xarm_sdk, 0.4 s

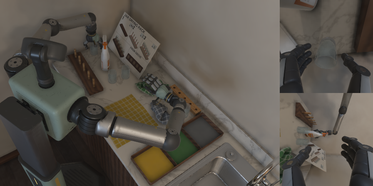R 555 -222 1140, 7 100 2, -17 -1 99, 84, tips 0 -52 145, 23 50 146, 0 50 147, -23 49 146. L 740 360 980, 20 13 -97, -77 64 -7, 82, tips 0 51 145, 23 -49 147, 0 -49 147, -23 -49 147. Base. Camera -400 -730 2320, 56 32 -76, 57 -82 8
right.set_servo_cartesian([554.8, -221.5, 1139.7, 88.8, 9.5, 175.8])
right.set_gripper_position(564)
right.move_thumb(0.0, -51.6, 145.1)
right.move_index(23.0, 49.7, 146.4)
right.move_middle(0.0, 49.8, 146.7)
right.move_ring(-23.0, 49.4, 146.5)
left.set_servo_cartesian([739.6, 359.8, 979.8, -175.6, 13.1, -128.8])
left.set_gripper_position(552)
left.move_thumb(0.0, 50.6, 144.9)
left.move_index(23.0, -48.9, 146.6)
left.move_middle(0.0, -48.9, 146.6)
left.move_ring(-23.0, -48.9, 146.6)
base.move(0.0, 0.0, 0.0)

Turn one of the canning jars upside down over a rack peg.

right.set_servo_cartesian([554.7, -221.6, 1139.6, 88.8, 9.5, 175.8])
right.set_gripper_position(567)
right.move_thumb(0.0, -51.5, 145.1)
right.move_index(23.0, 50.1, 146.4)
right.move_middle(0.0, 50.1, 146.7)
right.move_ring(-23.0, 49.8, 146.5)
left.set_servo_cartesian([739.2, 360.9, 977.7, -175.6, 13.1, -128.8])
left.set_gripper_position(555)
left.move_thumb(0.0, 51.3, 144.9)
left.move_index(23.0, -48.8, 146.5)
left.move_middle(0.0, -48.8, 146.5)
left.move_ring(-23.0, -48.8, 146.5)
base.move(0.0, -0.1, 0.0)
